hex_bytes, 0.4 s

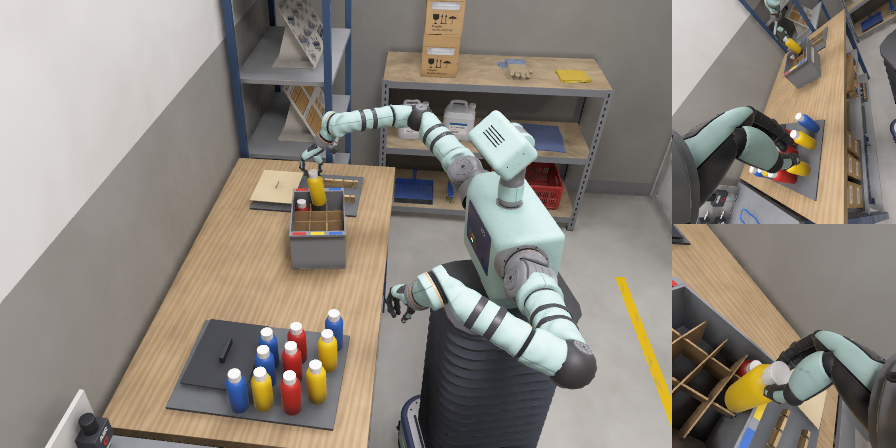R -94 1050 1699, 9 100 0, -99 9 8, 25, tips 12 16 104, 18 54 105, 4 53 105. L 138 966 942, -5 100 3, 60 6 -80, 12, tips 12 -27 105, 17 -52 105, 4 -51 106. Base. Camera 1307, -1 60 80, 100 1 0

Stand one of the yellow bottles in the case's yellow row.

7D88398C0800800800E07800800800800800800800800800800800800800800800DAB800800800800800800800800800800800800
